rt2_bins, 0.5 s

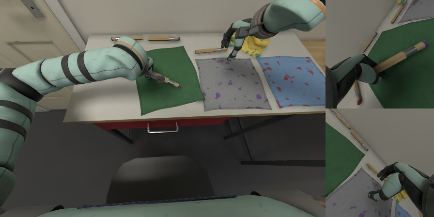R 508 -238 967, 0 0 -100, 100 0 0, 45, tips 13 11 105, 18 68 105, 3 68 105. L 494 25 866, 0 0 -100, -97 23 0, 0, tips 11 -39 102, 16 -44 105, 4 -43 104. Base. Head -3 52. Camera 190 -5 1243, 41 -4 -91, -6 -100 1

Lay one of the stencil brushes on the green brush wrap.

0 128 128 128 128 128 128 113 128 128 128 128 128 128 128 128 128 128 128 128 128 128 128 240 126 143 133 129 116 132 128 120 130 128 128 128 128 128
